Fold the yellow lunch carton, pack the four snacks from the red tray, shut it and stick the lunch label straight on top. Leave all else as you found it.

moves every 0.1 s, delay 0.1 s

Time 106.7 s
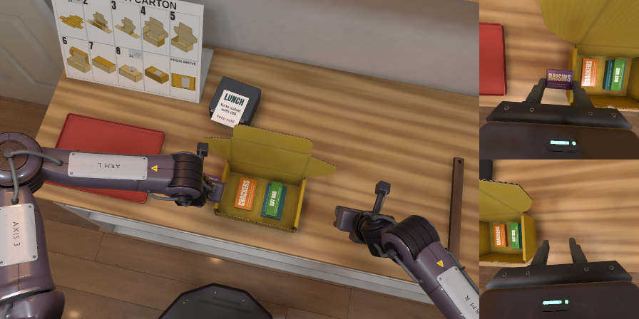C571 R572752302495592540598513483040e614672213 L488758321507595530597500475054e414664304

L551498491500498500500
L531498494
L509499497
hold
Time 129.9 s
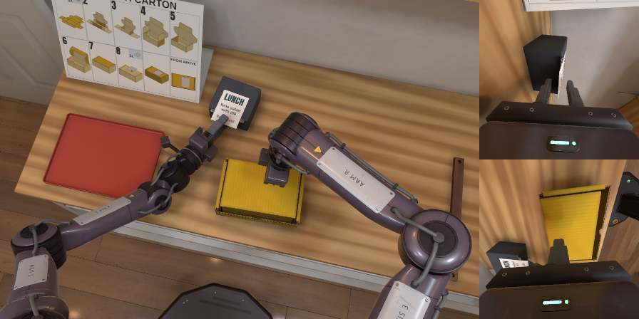C571 R525749327490599505481503402000e579660270 L496766370560514579508401511031e401720275

hold
hold
hold
hold
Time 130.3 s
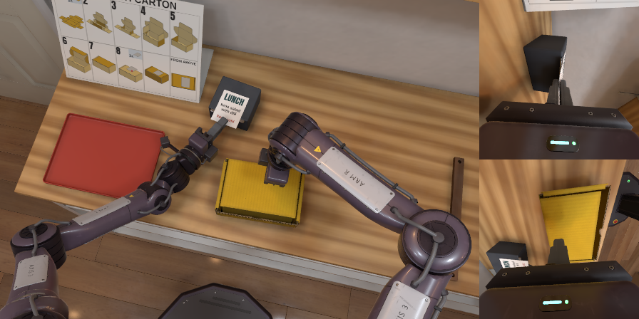C571 R525749327490599505481503402000e579660270 L496765370560513579507401510000e401720275

hold
hold
L499497495
L497489491
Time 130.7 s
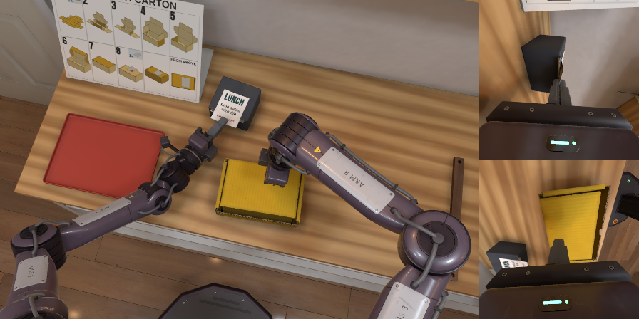C571 R525749327490599505481503402000e579660270 L496765370560513579508401510000e401720275

L496476485
L494468480500499500500
L496473470500498500500
L498483461500497501500
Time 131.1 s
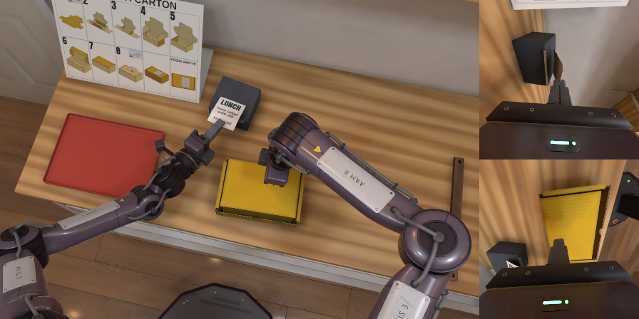C571 R525749327490599505481503402000e579660270 L494754361559514580508401511000e391716272

L499492456500496501500e489501488
L499496455500496500500e493504488
L499499454500496500500e496507485
L500500453500496500500e500511484
